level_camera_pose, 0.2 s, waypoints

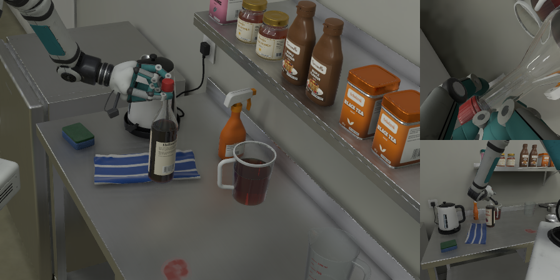R -36 887 1585, 98 18 -10, 10 0 100, 26, tips 0 -15 148, -21 7 86, 14 19 143, -11 22 144, 15 6 110. Camera 2060, 5 54 84, 100 -8 0
R491722646598518490510500600026t500500500i500500500m500500500r500500500l500500500

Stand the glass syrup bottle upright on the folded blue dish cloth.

R486722657598518497503500600012t500523485i501499508m492486492r504486493l505501487
